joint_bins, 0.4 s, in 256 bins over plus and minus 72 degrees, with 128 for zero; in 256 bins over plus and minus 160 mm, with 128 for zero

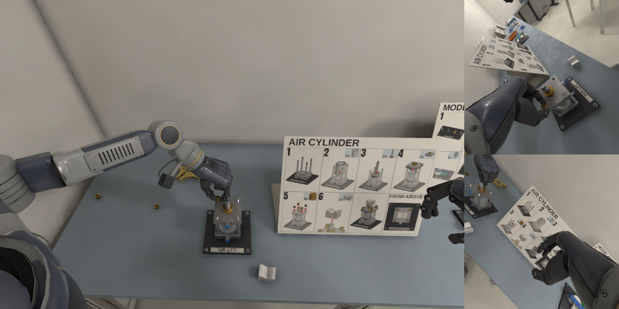R joints 80 69 -55 116 85 -93 -2, 402 -293 290, 0 0 -100, 87 50 0, 34, tips 15 22 125, 23 71 125, 6 71 125, -10 41 66, -21 39 60. L joints 57 77 -96 93 106 -59 -54, 455 154 129, 0 0 -100, -15 99 0, 1, tips 16 -35 124, 16 -58 125, 7 -45 63, -10 -43 56, -22 -42 51. Torso joints 654. Base. Head 15 45. Camera 112 20 667, 68 18 -71, 26 -97 0

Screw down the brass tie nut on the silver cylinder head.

128 128 128 128 128 128 128 91 128 128 128 128 128 128 128 128 128 128 128 128 128 128 128 131 129 126 133 121 135 143 9 128 141 132 126 114 133 128 128 128 128 128 128 128 128 128 128 128 128 128 128 128
